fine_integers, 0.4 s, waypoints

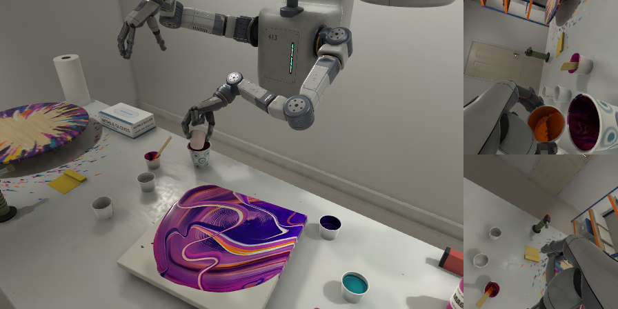R 484 -233 407, 0 0 -100, 97 -23 0, 96, tips 15 -12 123, 21 106 124, 4 106 125, -13 107 122, -28 104 102. L 430 -100 135, 57 27 -78, -67 70 -25, 44, tips 15 -15 124, 24 -75 125, 6 -73 125, -10 -42 57, -22 -41 52. Camera 1089 591 683, -64 -53 -55, -63 78 -2
48352,-23276,40676,-24668,-19449,32,9600,1496,-1194,12309,2111,10564,12424,395,10618,12530,-1254,10668,12163,-2815,10435,10223,43036,-10019,13502,-10105,22409,118,4356,1500,-1503,12432,2368,-7457,12534,600,-7261,12507,-994,-4239,5732,-2160,-4143,5222

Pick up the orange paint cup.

48350,-23248,40689,-24667,-19448,27,9600,1493,-1193,12310,2112,10562,12425,394,10616,12531,-1256,10666,12164,-2816,10434,10224,42816,-10302,13043,-9363,21038,462,2905,1526,-2301,12340,2361,-7047,12510,600,-7037,12483,-1002,-4259,5712,-2098,-4069,5208
